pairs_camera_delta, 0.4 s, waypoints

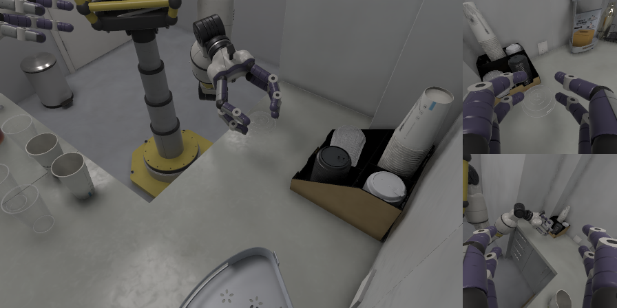R -461 -347 826, 97 11 23, 16 44 -88, 202, tips 29 -117 235, 29 116 235, -29 116 235, -29 -116 235. L 81 -113 953, 45 85 -26, -89 44 -11, 66, tips 29 48 234, 29 -44 233, -29 -54 234, -29 53 234. Camera 813, -2 -66 -76

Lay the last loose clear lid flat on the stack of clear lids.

R: position x=+0 y=+0 z=+0 rotation rx=+0.0 ry=+0.0 rz=-0.1 | L: position x=+162 y=-30 z=-16 rotation rx=-0.3 ry=-13.9 rz=-16.7 grip=+1 thumb thumb_x=+0 thumb_y=+0 thumb_z=+0 index index_x=+0 index_y=+0 index_z=+0 middle middle_x=+0 middle_y=+10 middle_z=-1 ring ring_x=+0 ring_y=-10 ring_z=-1
